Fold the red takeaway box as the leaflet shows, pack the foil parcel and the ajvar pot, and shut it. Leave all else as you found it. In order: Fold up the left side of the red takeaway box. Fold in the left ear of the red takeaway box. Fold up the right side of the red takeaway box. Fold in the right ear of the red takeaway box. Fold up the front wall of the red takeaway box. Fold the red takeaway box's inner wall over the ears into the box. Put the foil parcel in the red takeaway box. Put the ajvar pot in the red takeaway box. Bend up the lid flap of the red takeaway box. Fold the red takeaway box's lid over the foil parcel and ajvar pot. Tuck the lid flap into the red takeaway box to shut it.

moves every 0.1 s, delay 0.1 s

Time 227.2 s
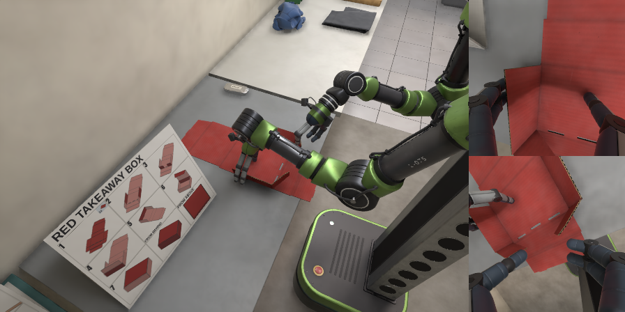C550 R563681423474596492575526561063t500460638i512540640m488540640e674653438 L514703409489598481544522587116t500567645i512434647m488434647e582650355

R514506501516470497500m500502502
R514506501517470497500
R514506501517470497500
R514506501517469497500
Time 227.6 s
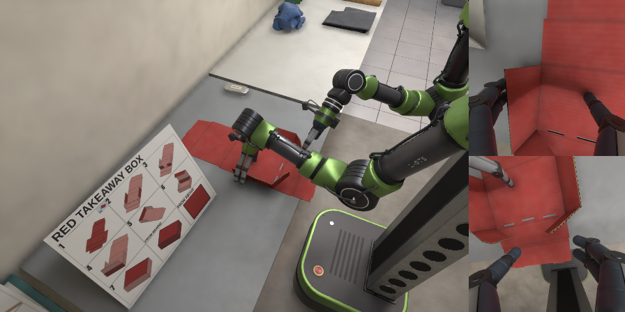C550 R568683423477597502551510585080t500451645i512548647m488548647e672653438 L514703409489598481544522587116t500567645i512434647m488434647e582650355

R514507501517469497500
R514507501517469497500
R515508501517470497500
R515509501517470496500
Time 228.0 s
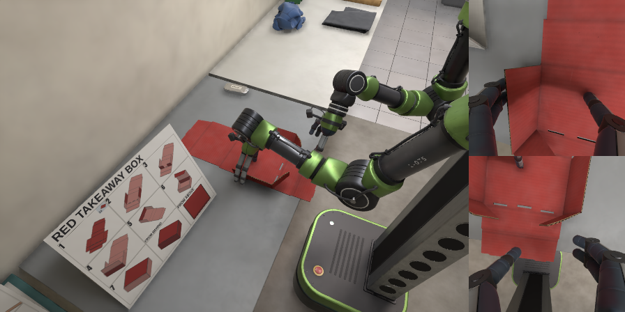C550 R573684423477596513519491598081t500451645i512548647m488548647e671653439 L514703409489598481544522587116t500567645i512434647m488434647e582650355

R515512502517470496500
R515514502517470496500
R515520502517470497500
R516525501517470497500
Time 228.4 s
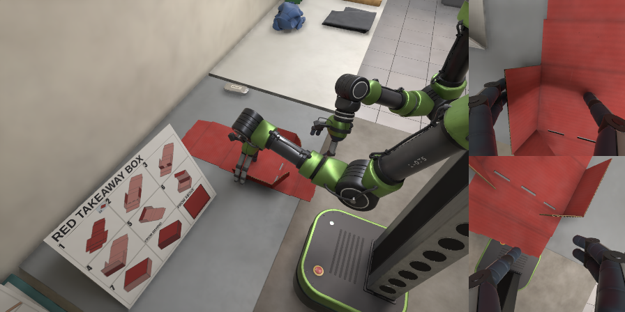C550 R578687424474594523485472595081t500451645i512548647m488548647e671653441 L514703409489598481544522587116t500567645i512434647m488434647e582650355

R516534501517470497500
R515538501516471497500
R511531502511479498500
R505519501
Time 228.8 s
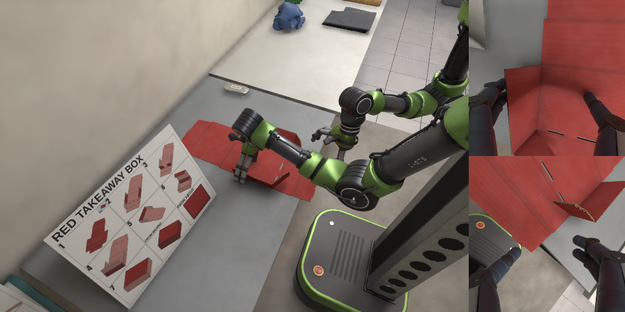C550 R583696424467589531455456578081t500451645i512548647m488548647e675652444 L514703409489598481544522587116t500567645i512434647m488434647e582650355

hold
hold
R499502501
hold
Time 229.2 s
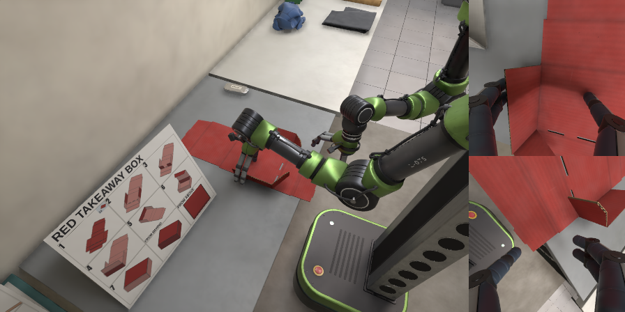C550 R585700424465588532447453570081t500451645i512548647m488548647e676652445 L514703409489598481544522587116t500567645i512434647m488434647e582650355

R498508501
R496519502
R491525504
R484521508
R480509510501500500500
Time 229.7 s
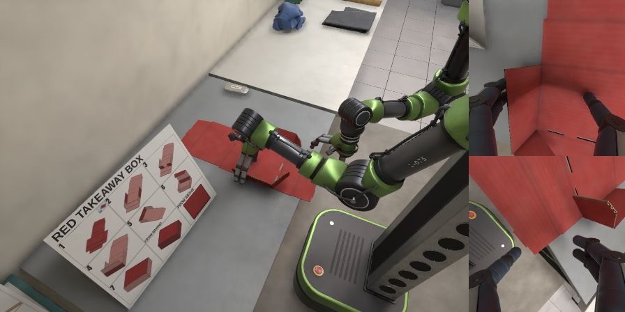C550 R584704424465588532447453570081t500451645i512548647m488548647e675652445 L514703409489598481544522587116t500567645i512434647m488434647e582650355

R479495510502500502500
R484485509501503502500
R491481509497509501500
R494480511493516500500t500504501
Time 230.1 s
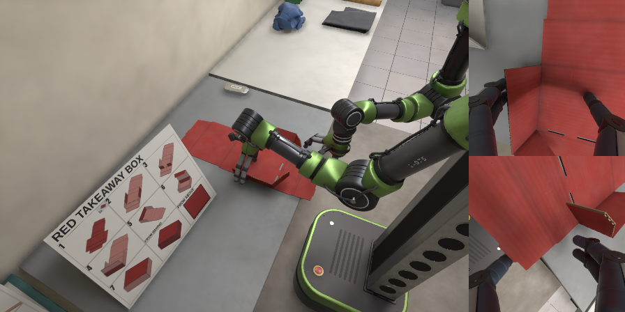C550 R579705427464587534448451570084t500447645i512548647m488548647e672653443 L514703409489598481544522587116t500567645i512434647m488434647e582650355

R496481512490520500500t500507501
R496482513488521500500t500508501
R496484514487520499500t500509501
R495487515485520499500t500509501
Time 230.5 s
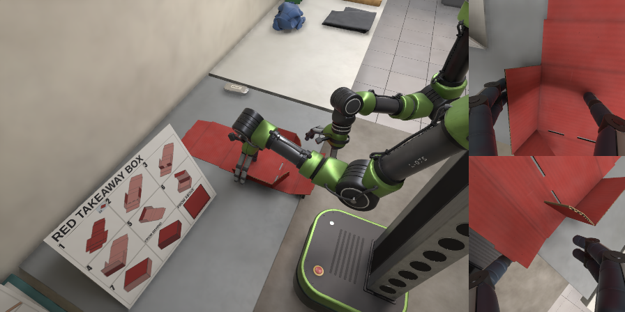C550 R578698430470590531461459582085t500446645i512548647m488548647e671653441 L514703409489598481544522587116t500567645i512434647m488434647e582650355

R494489515484519498500t500509501
R495490515484518498500
R495490515483517498500 Lt500506499
R494491514483517498500
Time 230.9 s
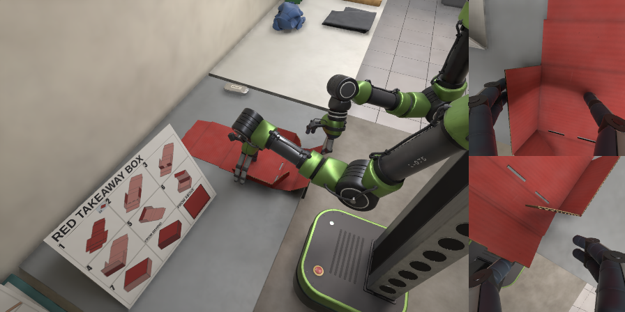C550 R577693434477595521478474594077t500454646i512548647m488548647e670654437 L513703409489598481544522587116t500568645i512434647m488434647e582650355

R492492515482515498500t500501500
R491494515481514499500
R490496515480513500500t500499500
R489497514480513500500t500499500
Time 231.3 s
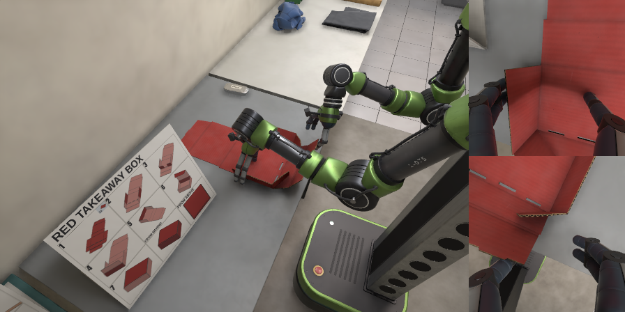C550 R576690438481598505495494600077t500455646i512548647m488548647e666654435 L513703409489598481544522587116t500568646i512434647m488434647e582650355

R488497514480513500500t500498500
R489498513483511500500
hold
Lt500505498
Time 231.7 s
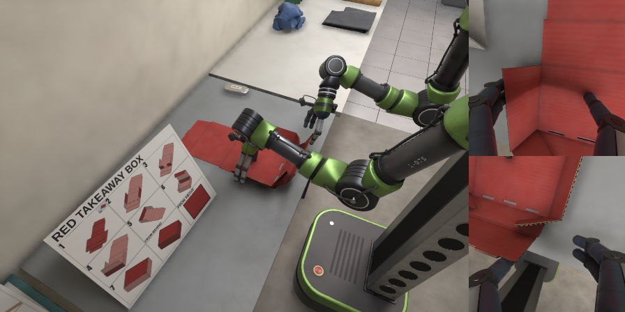C550 R573689441481597486509516598079t500452646i512548647m488548647e662655434 L513703409489598481544522587116t500568646i512434647m488434647e582650355

Rt500500499
hold
hold
hold
